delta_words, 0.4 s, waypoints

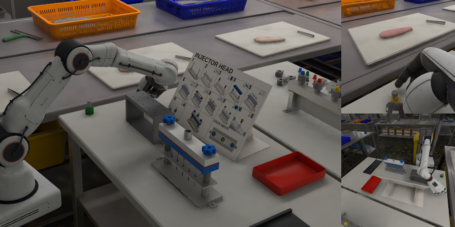R -117 929 1929, -57 81 15, 26 0 97, 22, tips 22 36 176, 22 97 178, 9 62 105, -14 57 94, -30 55 85. Base. Camera 1811, 2 46 89, 100 -4 0

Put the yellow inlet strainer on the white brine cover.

R down 4 tipaway 0 close 1t500500500i500499499m500500500r500500501l500500500 B500501500
